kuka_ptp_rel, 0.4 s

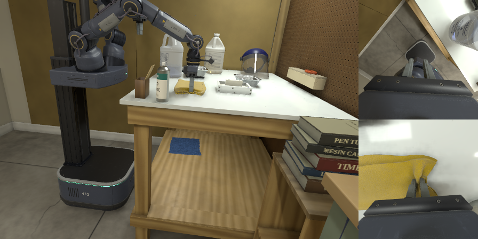R joints 8 58 15 65 -37 63 18, 612 -208 878, 0 0 -100, 1 -100 0, 10. L joints -29 -33 -15 122 -27 95 60, 200 301 1130, 0 0 -100, 70 -71 0, 26. Torso joints 537. Camera 659 -1302 1124, -8 93 -35, 99 11 6

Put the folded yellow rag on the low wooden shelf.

R: PTP_REL {A1 -2.41, A2 -1.67, A3 -0.13, A4 -0.08, A5 0.11, A6 2.37, A7 1.05}
R: GRIP(5.1)
L: PTP_REL {A1 0.02, A2 -0.15, A3 0.07, A4 0.06, A5 0.00, A6 0.07, A7 0.01}
